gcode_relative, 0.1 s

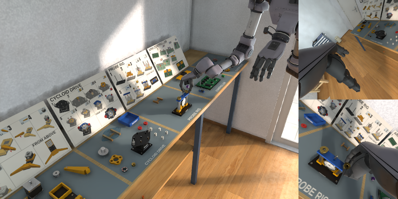R 424 -403 123, 5 2 -100, 37 -93 0, 19, tips 15 28 124, 22 62 125, 5 62 125, -12 43 56, -28 41 51. L 510 96 453, 0 1 -100, -100 0 0, 96, tips 15 12 123, 26 -105 124, 5 -106 125, -16 -106 122, -40 -102 103. Base. Camera 1461 536 911, -52 -67 -52, -78 63 -3

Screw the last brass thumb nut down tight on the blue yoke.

T1 G91 G1 X0.1 Y-0.4 Z-0.1 A-0.1 B-0.1 C-3.3 S4.0
T1 M100 (thumb) -0.5 -3.4 1.0
T1 M100 (index) -0.1 2.0 0.4
T1 M100 (middle) 0.0 1.1 0.7
